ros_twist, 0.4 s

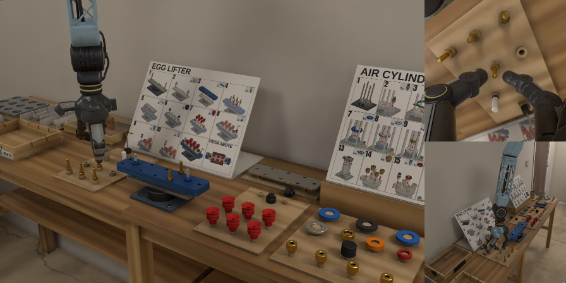R 635 251 847, 0 0 -100, 60 80 0, 21, tips 0 -23 176, 30 123 159, 0 21 178, -30 122 159. Base. Camera -279 -722 1381, 79 50 -36, 53 -85 -1

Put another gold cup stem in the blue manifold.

twist: {linear: {x: 0.001, y: 0.001, z: -0.022}, angular: {x: 0.00, y: 0.00, z: 0.00}}
gripper: {position: 0.022}
thumb: {thumb_x: 0.000, thumb_y: 0.000, thumb_z: 0.000}
index: {index_x: 0.000, index_y: 0.000, index_z: 0.000}
middle: {middle_x: 0.000, middle_y: 0.000, middle_z: 0.000}
ring: {ring_x: 0.000, ring_y: 0.000, ring_z: 0.000}
cmd_vel: {linear: {x: 0.000, y: 0.000}, angular: {z: 0.000}}
